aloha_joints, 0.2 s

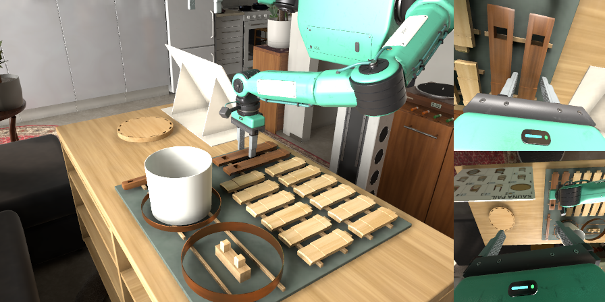R joints 107 50 -81 114 -70 106 -113, 485 -227 436, 0 0 -100, 0 100 0, 110. L joints 70 11 -99 97 -112 80 -99, 464 -62 37, 1 0 -100, -16 -99 0, 50. Torso joints 776. Base. Camera 1166 650 541, -59 -67 -45, -75 66 0
[1.217, 0.185, -1.728, 1.700, -1.960, 1.403, -1.722, 0.45, 1.875, 0.878, -1.409, 1.993, -1.223, 1.844, -1.964, 1.00, 0.776, 0.000, 0.000, 0.000]

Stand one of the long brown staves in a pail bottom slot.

[1.211, 0.186, -1.734, 1.696, -1.968, 1.396, -1.724, 0.45, 1.875, 0.878, -1.409, 1.993, -1.223, 1.844, -1.963, 1.00, 0.776, 0.000, 0.000, 0.000]
